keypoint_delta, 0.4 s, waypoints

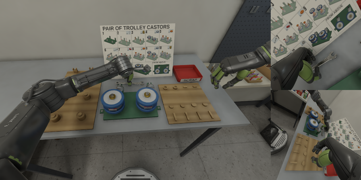R 336 324 315, 0 100 0, -96 0 27, 15, tips 15 32 124, 24 61 126, 6 62 125, -10 40 66, -21 39 60. L -31 480 495, 1 100 1, -2 1 -100, 13, tips 18 -27 106, 17 -67 107, 6 -44 75, -10 -40 66, -22 -39 59. Base. Head 0 48. Camera 490, 0 75 67, 100 0 0

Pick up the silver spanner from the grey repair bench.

R500500500t500500500i500500500m500500500r500500500l500500500 L497522503500500494499500503t500500500i500500500m500500500r500500500l500500500 B500500500 E501499
